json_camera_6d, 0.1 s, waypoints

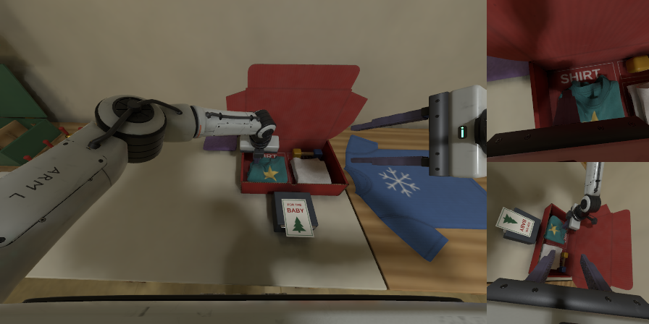R 269 -42 378, -42 0 91, 0 -100 0, 64. L 55 -8 689, 1 38 93, 100 3 -2, 0. Base. Head 0 50. Camera 551, 0 -64 -77
{"right": {"position": [0.269, -0.042, 0.378], "rotation": [-0.906, -0.001, -0.423, 0.000, -1.000, 0.002], "gripper": 0.064}, "left": {"position": [0.055, -0.008, 0.689], "rotation": [0.038, -0.926, 0.375, 0.999, 0.031, -0.024], "gripper": 0.000}, "base": [0.000, 0.000, 0.000], "head": [-0.001, 0.871]}

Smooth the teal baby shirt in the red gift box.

{"right": {"position": [0.269, -0.041, 0.379], "rotation": [-0.908, 0.004, -0.419, -0.005, -1.000, 0.003], "gripper": 0.064}, "left": {"position": [0.041, -0.011, 0.691], "rotation": [0.045, -0.926, 0.376, 0.999, 0.036, -0.029], "gripper": 0.000}, "base": [0.000, 0.000, 0.000], "head": [-0.002, 0.870]}
